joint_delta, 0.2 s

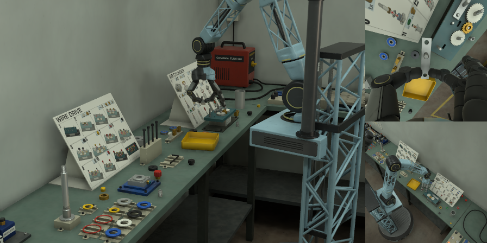R joints -11 16 -18 122 7 43 130, 576 -47 151, 0 0 -100, -78 -62 1, 12, tips 0 -21 158, 30 95 176, 0 15 160, -30 95 176. Torso joints 480. Base. Camera -812 2098 809, 55 -78 -28, -82 -57 -1

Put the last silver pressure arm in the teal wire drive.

R513509464493518504575488t500514492i500500500m500479488r500500500
